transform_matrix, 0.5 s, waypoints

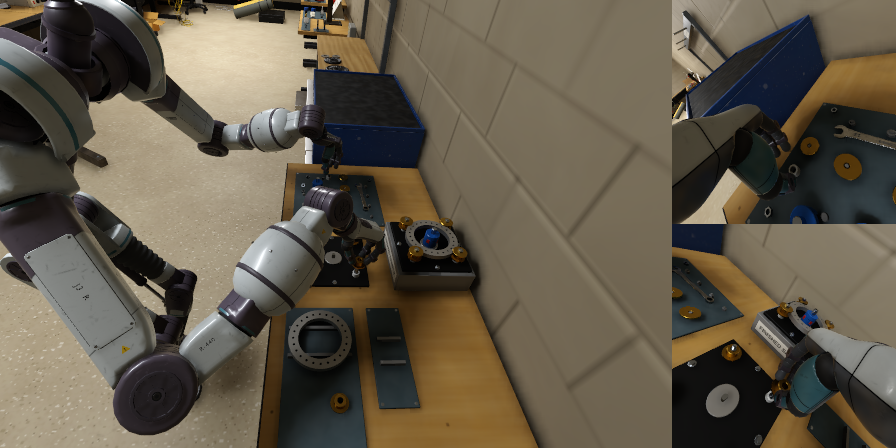R 697 -96 883, -1 0 -100, 95 30 -1, 16, tips 22 40 153, 34 76 154, 9 79 154. L 636 398 862, 0 0 -100, -50 -87 0, 39, tips 22 -29 153, 33 -87 155, 9 -88 155. Base. Camera 548 -707 1554, 9 74 -66, 100 -5 8
right matrix: -0.298 0.954 -0.014 0.697 0.955 0.298 0.001 -0.096 0.005 -0.013 -1.000 0.883; gripper: 0.016; thumb: 0.022 0.040 0.153; index: 0.034 0.076 0.154; middle: 0.009 0.079 0.154
left matrix: 0.865 -0.501 0.003 0.636 -0.501 -0.865 -0.003 0.398 0.004 0.001 -1.000 0.862; gripper: 0.039; thumb: 0.022 -0.029 0.153; index: 0.033 -0.087 0.155; middle: 0.009 -0.088 0.155
base: 0.000 0.000 0.000

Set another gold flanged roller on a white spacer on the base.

right matrix: -0.307 0.952 0.004 0.694 0.952 0.307 0.010 -0.096 0.008 0.006 -1.000 0.881; gripper: 0.002; thumb: 0.022 0.051 0.150; index: 0.033 0.071 0.153; middle: 0.009 0.073 0.152
left matrix: 0.866 -0.501 0.003 0.636 -0.501 -0.866 -0.005 0.398 0.005 0.003 -1.000 0.852; thumb: 0.022 -0.028 0.153; index: 0.034 -0.087 0.154; middle: 0.009 -0.088 0.154
